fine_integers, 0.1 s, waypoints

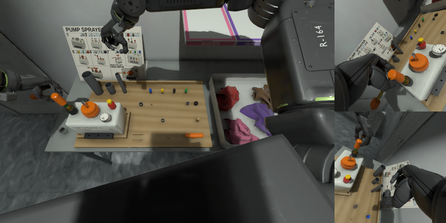R 551 42 372, 0 0 -100, 64 77 0, 12, tips 14 22 91, 14 57 92, 5 36 62, -8 34 55, -18 33 50. L 498 305 275, -8 2 -100, -80 60 7, 15, tips 13 -24 104, 19 -55 106, 5 -49 104, -8 -36 47, -18 -35 42. Base. Head -15 61. Camera 118 -15 682, 46 -13 -88, -26 -97 0
55132,4219,37166,-10616,-29567,-52,1188,1440,2223,9071,1419,5703,9170,541,3637,6243,-812,3363,5504,-1810,3284,4996,49844,30544,27460,13754,-27562,-732,1513,1257,-2415,10403,1905,-5501,10576,453,-4876,10442,-813,-3632,4717,-1838,-3498,4240,0,0,0,-2642,10682

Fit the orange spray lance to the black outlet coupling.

55103,4118,37179,-10519,-29505,66,1191,1446,2136,9072,1457,5740,9145,541,3641,6256,-814,3364,5507,-1793,3285,4945,49839,30583,26392,13925,-27560,-689,63,1487,-4595,9613,1809,-3923,10061,535,-4463,10324,-820,-3648,4716,-1787,-3426,4296,38,-26,0,-2559,10525
